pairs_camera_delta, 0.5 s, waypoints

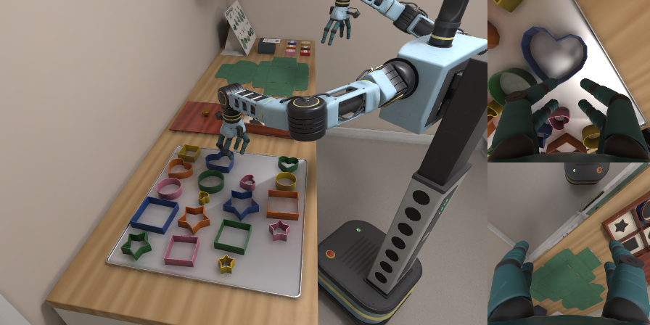R 416 -559 1374, 1 78 63, -78 40 -49, 112, tips 19 -66 131, 19 66 131, -19 66 131, -19 -66 131. L -37 -40 1100, 1 78 63, 77 -41 48, 31, tips 19 24 131, 19 -24 131, -19 -24 131, -19 23 131. Base. Camera 1589, 0 -78 -63

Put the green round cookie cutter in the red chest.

R: position x=+0 y=+0 z=+0 rotation rx=+0.0 ry=+0.0 rz=+0.0 | L: position x=-66 y=+54 z=-62 rotation rx=-0.2 ry=-0.2 rz=-0.1 grip=-1 thumb thumb_x=+0 thumb_y=+0 thumb_z=+0 index index_x=+0 index_y=-1 index_z=+0 middle middle_x=+0 middle_y=+0 middle_z=+0 ring ring_x=+0 ring_y=+1 ring_z=+0 | base forward=+0 left=+0 turn_left=+0.0
